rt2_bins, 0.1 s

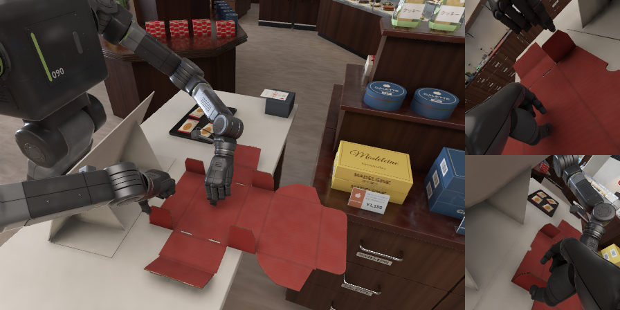R 323 -122 902, -10 9 -99, 1 100 9, 28, tips 15 17 124, 15 75 125, 6 44 74, -10 40 66, -22 39 60. L 449 4 820, 9 -10 -99, 2 99 -10, 9, tips 15 -30 124, 15 -64 125, 6 -44 74, -10 -41 66, -21 -39 60. Base. Camera 667 -560 1470, -22 75 -62, 96 29 1

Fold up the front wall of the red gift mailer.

0 128 128 120 128 128 128 217 128 127 128 128 128 128 128 127 127 128 128 128 128 128 128 128 128 128 128 128 128 230 128 128 128 128 128 128 128 128 128 128 128 128 128 128 128 128 128 128
